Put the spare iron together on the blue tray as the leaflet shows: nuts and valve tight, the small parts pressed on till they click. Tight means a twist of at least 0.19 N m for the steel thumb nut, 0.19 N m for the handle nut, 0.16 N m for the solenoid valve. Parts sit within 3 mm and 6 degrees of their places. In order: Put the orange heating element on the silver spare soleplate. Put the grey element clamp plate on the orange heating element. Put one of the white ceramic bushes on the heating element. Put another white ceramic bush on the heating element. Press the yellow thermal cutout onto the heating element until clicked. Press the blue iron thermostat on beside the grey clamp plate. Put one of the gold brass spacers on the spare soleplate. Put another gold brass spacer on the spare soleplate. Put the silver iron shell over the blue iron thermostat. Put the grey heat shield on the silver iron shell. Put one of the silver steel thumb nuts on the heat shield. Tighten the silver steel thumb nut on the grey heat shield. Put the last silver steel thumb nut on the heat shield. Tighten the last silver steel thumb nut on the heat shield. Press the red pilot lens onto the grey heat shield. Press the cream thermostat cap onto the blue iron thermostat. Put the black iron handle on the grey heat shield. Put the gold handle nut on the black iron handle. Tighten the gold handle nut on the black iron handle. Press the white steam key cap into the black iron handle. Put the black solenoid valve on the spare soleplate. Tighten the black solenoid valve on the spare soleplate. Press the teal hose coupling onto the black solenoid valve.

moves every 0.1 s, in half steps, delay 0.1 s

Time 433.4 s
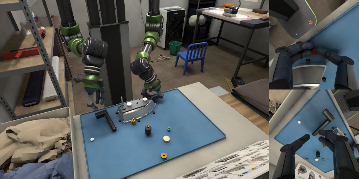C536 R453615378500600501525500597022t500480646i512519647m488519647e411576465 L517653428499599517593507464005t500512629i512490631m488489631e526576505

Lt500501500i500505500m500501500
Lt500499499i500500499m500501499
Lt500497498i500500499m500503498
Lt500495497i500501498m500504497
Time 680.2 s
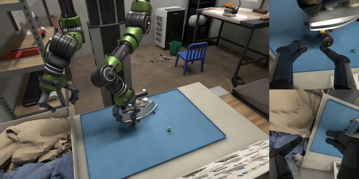C536 R423606366501600499574500567058t500462636i512537637m488537637e417565462 L484634375500600499599500511033t500524644i512474646m488474646e501551448

L487498509t500501501
L489498513t500501501
L491500515t500501501
L491502515t500502500
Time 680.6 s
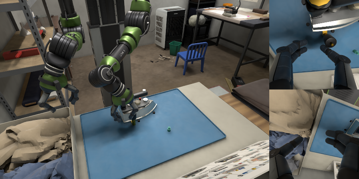C536 R423606366501600499574500567058t500462636i512537637m488537637e417565462 L482634375500600499599500511034t500525645i512474646m488474646e500551448

L493502515
L494502518
L496502520t500504501
L498502522
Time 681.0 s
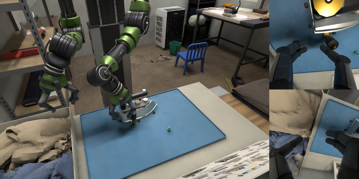C536 R423606366501600499574500567058t500462636i512537637m488537637e417565462 L480634377500600499599500511033t500524645i512474646m488474646e499552449

L500502522
L502502522t500505501
L502502522
L506502521t500507501
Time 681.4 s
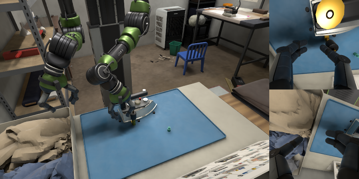C536 R423606366501600499574500567058t500462636i512537637m488537637e417565461 L479634379500600499599500511033t500524645i512474646m488474646e500553451

L510502519t500507502
L512502517t500507502
L514502517t500508502
L514502517
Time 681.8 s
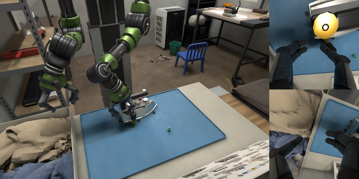C536 R423606366501600499574500567058t500462636i512537637m488537637e417565461 L480634382500600499599500511033t500524645i512474646m488474646e501555454

Lt500509501
L511504509t500510501
hold
hold
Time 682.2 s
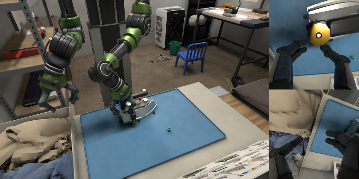C536 R423606367501600499574500567058t500462636i512537637m488537637e417565461 L480634384500600499599500511034t500525645i512474646m488474646e502555456

Lt500510502
L502500502
hold
hold
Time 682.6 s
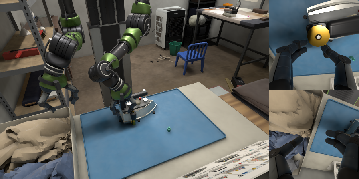C536 R423606367501600499574500567058t500462636i512537637m488537637e417565461 L480634384500600499599500512037t500528646i512474646m488474646e502555456

hold
hold
Lt500505500
hold
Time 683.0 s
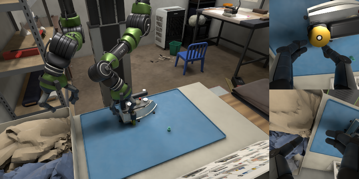C536 R423606366501600499574500567058t500462636i512537637m488537637e417565461 L480634384500600499599500512039t500530646i512474646m488474646e502555456

Lt500504500
Lt500503500
L504500498
hold
Lt500502501
L504500500
L506500501
L518500506500502500500t500501500
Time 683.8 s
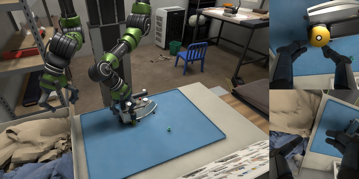C536 R423606366501600499574500567058t500462636i512537637m488537637e417565461 L480634384500600499599500512038t500529646i512474646m488474646e502555456

L533500511
L547498508
L553498497t500504501
L546498480
